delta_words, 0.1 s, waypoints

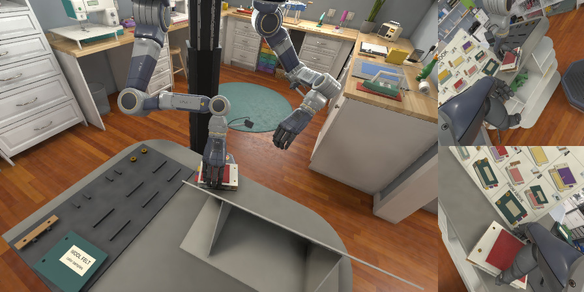R 37 560 450, 0 100 2, -6 2 -100, 96, tips 15 -11 123, 21 100 125, 4 100 126, -13 100 122, -28 93 108. L 282 494 571, 0 100 0, 83 0 56, 41, tips 15 -19 124, 21 -75 125, 4 -74 125, -12 -75 121, -28 -76 109. Base. Camera 597, 5 69 73, 100 -7 0

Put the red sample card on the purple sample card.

R up 1 close 15t501512502i500494501m500497500r500497501l500501499 L right 0 tipaway 0 close 1t500500500i500500500m500500500l500500501 B500500500
